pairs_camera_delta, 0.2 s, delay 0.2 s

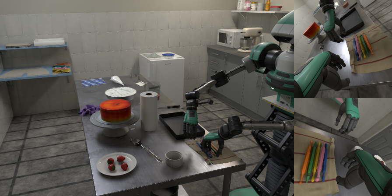R 256 205 1423, 2 94 34, -18 34 -92, 36, tips 15 21 124, 21 72 125, 4 72 125, -13 73 122, -28 75 109. L 320 260 1241, -2 93 37, 57 32 -76, 36, tips 15 -21 124, 21 -72 125, 4 -73 125, -13 -73 122, -28 -75 109. Base. Camera 1594, -1 -94 -34

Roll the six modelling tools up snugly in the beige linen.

R: position x=-17 y=+2 z=+13 rotation rx=-0.3 ry=-14.6 rz=-5.4 grip=+1 thumb thumb_x=+0 thumb_y=+0 thumb_z=+0 index index_x=+0 index_y=+1 index_z=+0 middle middle_x=+0 middle_y=+1 middle_z=+0 ring ring_x=+0 ring_y=+0 ring_z=+0 little little_x=+0 little_y=+0 little_z=+0 | L: position x=-8 y=+7 z=+11 rotation rx=-1.2 ry=+7.6 rz=+2.2 grip=-1 thumb thumb_x=+0 thumb_y=+0 thumb_z=+0 index index_x=+0 index_y=+0 index_z=+0 middle middle_x=+0 middle_y=+0 middle_z=+0 ring ring_x=+0 ring_y=+0 ring_z=+0 little little_x=+0 little_y=+0 little_z=+0 | base forward=+0 left=+0 turn_left=+0.0
